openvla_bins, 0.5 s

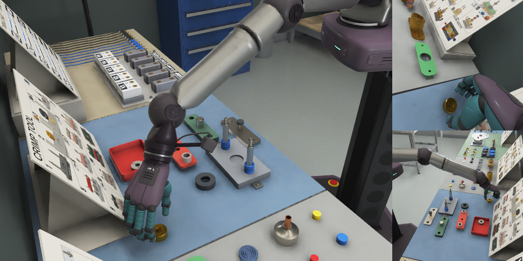R -81 195 746, 4 82 57, -38 53 -75, 56, tips 15 11 124, 21 82 125, 4 82 125, -13 82 122, -28 85 109. Camera 1401, -4 -83 -56

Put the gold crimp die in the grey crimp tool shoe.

129 142 138 126 129 129 114 128 133 128 128 122 128 128 122 128 128 122 128 128 123 128
